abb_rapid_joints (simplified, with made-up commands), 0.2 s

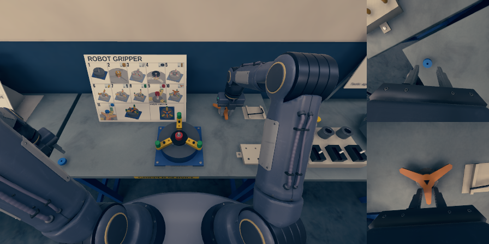R joints -16 45 -22 84 -5 52 3, 541 -209 23, 0 0 -100, 0 -100 0, 30. L joints -3 18 -59 107 5 47 5, 299 493 60, 0 0 -100, 86 -51 0, 45. Torso joints 501. Base. Head 0 54. Camera 46 1 645, 58 0 -81, 0 -100 0
T_ROB_R: MoveAbsJ [-15.6,45.4,-22.4,84.3,-5.4,52.4,2.7], v10, fine, tool0;
T_ROB_R: g_MoveTo 29.8;
T_ROB_L: MoveAbsJ [-3.5,18.0,-59.0,107.2,4.6,47.0,4.8], v10, fine, tool0;
T_ROB_L: g_MoveTo 45.4;
Set_torso [501.3];
Set_base [0.0,0.0,0.0];
Set_head [-0.1,54.5];

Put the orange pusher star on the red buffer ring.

T_ROB_R: g_MoveTo 0.5;
